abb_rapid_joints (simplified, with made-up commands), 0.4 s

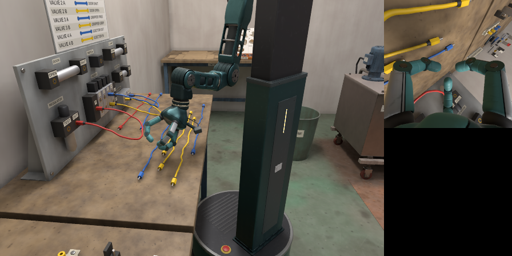R joints -102 10 95 -1 -95 4, -11 483 876, -10 77 -63, -10 62 78, 32, tips 0 -24 137, 21 12 136, -21 12 137. Torso joints 735. Base. Camera -690 864 1290, 71 -56 -42, -62 -78 -2
MoveAbsJ [-102.0,10.3,95.2,-1.5,-94.5,3.6], v10, fine, tool0;
g_MoveTo 32.2;
Set_thumb [0.0,-23.8,136.8];
Set_index [21.4,12.3,136.4];
Set_middle [-21.4,12.3,136.6];
Set_torso [735.5];
Set_base [0.0,0.0,0.0];

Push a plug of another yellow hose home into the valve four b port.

MoveAbsJ [-96.5,12.7,91.8,12.8,-100.5,7.8], v150, fine, tool0;
g_MoveTo 32.5;
Set_thumb [0.0,-23.4,137.6];
Set_index [21.4,12.1,136.5];
Set_middle [-21.2,12.5,136.6];
